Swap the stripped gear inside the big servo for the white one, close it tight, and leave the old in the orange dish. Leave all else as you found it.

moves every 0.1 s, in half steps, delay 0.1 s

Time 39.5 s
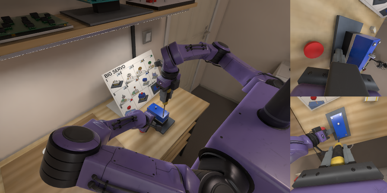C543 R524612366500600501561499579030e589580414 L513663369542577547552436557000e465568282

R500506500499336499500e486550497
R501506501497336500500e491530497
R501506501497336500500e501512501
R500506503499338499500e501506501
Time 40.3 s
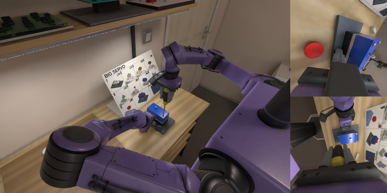C543 R525612366500600500413500550030e587587414 L513663369542577547552437557000e465568282

R500506503499432499500
hold
R500506500500488500500
hold
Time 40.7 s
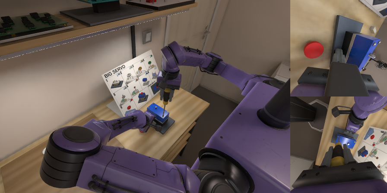C543 R525612366500600500403500523030e586590413 L513663369542577547552437557000e465568282

hold
R499494501
R499486501499508499500
R499482501499548499500e504470501
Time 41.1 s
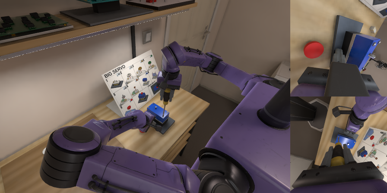C543 R525611366500600500403500522030e586589413 L513663369542577547552437558000e465568282

R499486501500594500500e514452505
R499492501500632500500e521442507
R499498501500650500500e527432506
R499498501499658501500e527434504
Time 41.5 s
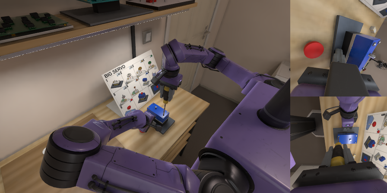C543 R525610366501600500430500571030e588581414 L513663369542577547552437557000e465569282

R500500503501660501500
R500500503501660501500
R500500503500660500500e527424490
R497498503500660500500
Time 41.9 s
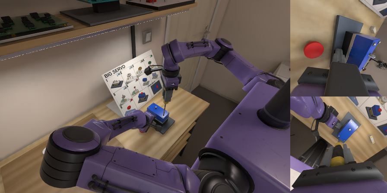C543 R525610366500600500508500600030e593569413 L513663369542577547552437557000e465568282

R497498503500660500500e525428482
R497498503500660500500
R500500503500660500500e522430474
R500500503500660500500
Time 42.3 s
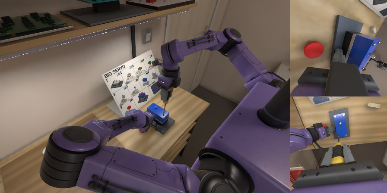C543 R525610366500600500580500560030e596558410 L513663369542577547552437557000e465568282

R500500503500662500500e520432464
R499500501500662500500
R499500501500662500500e517432453
R499498501500660500500
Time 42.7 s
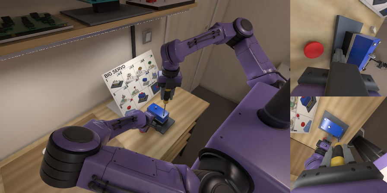C543 R525610366500600500597500478030e599547404 L513663369542577547552437557000e465569282

R500498503501660499500e514434445
R500498503501660499500
R499500504500660500500
R497500503501660501500e511440428
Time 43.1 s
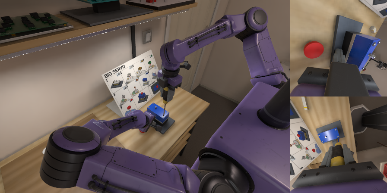C543 R525610366501600500547500412030e601537395 L513663369542577547552437557000e465568282

R497500503501662501500
R500498503500662500500
R500498503500662500500e505454414
R500498503500660500500
